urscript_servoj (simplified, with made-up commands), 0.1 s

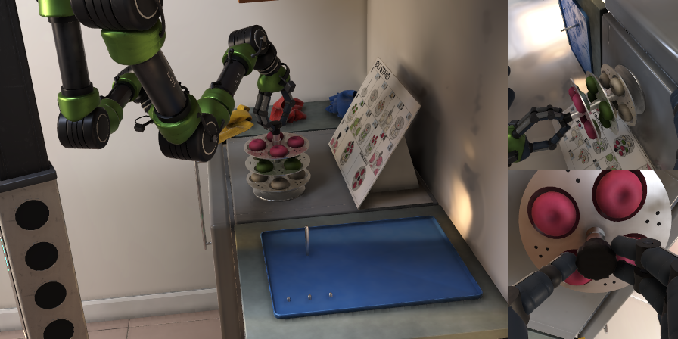R joints -40 23 92 -19 -79 -153, 540 122 1044, 0 0 -100, -98 -18 0, 27, tips 0 -21 146, 12 23 147, -12 23 147. L joints 52 -9 107 34 -106 -136, 345 299 985, 18 -92 -35, 30 39 -87, 126, tips 0 75 145, 12 -74 147, -12 -74 147. Torso joints 747. Base. Camera -230 -1378 1704, 38 82 -42, 89 -45 -7
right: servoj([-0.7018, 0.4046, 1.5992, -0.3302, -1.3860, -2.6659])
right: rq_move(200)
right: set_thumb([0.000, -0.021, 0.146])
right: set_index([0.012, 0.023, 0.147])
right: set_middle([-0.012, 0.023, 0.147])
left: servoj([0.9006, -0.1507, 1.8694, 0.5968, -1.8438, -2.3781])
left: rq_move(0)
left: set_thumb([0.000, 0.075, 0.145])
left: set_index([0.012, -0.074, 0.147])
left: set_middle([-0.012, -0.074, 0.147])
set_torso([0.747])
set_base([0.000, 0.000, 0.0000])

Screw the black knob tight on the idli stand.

right: servoj([-0.7111, 0.4103, 1.5897, -0.3763, -1.4089, -2.5950])
right: rq_move(233)
right: set_thumb([0.000, -0.016, 0.143])
right: set_index([0.012, 0.016, 0.145])
right: set_middle([-0.012, 0.018, 0.145])
set_base([0.000, 0.000, 0.0002])
